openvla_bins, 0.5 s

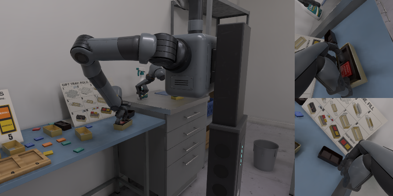R -41 -6 1367, 2 98 21, -89 -8 45, 0, tips 23 44 80, 23 47 124, 6 44 75, -13 40 67. L -163 147 1196, -17 95 24, -26 20 -95, 27, tips 17 -17 108, 27 -77 109, 6 -44 71, -13 -40 63. Base. Camera 1229, -2 -98 -21

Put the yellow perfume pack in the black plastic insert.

128 128 128 128 128 128 0 128 128 128 128 128 128 128 128 128 128 128 128 92 100 82 127 98 124 71 128 128 128 128 129 128 128 128 130 128 128 130 128 128 128
